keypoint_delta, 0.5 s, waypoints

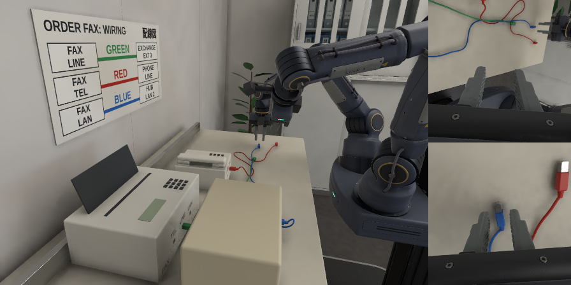R 232 446 1299, 0 100 0, 98 0 -21, 25. L 176 208 758, 4 70 71, 17 -71 68, 35. Base. Camera 492, 1 34 94, 100 -2 0

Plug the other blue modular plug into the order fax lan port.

R501528509500500498501500503 L500500500 B500500500
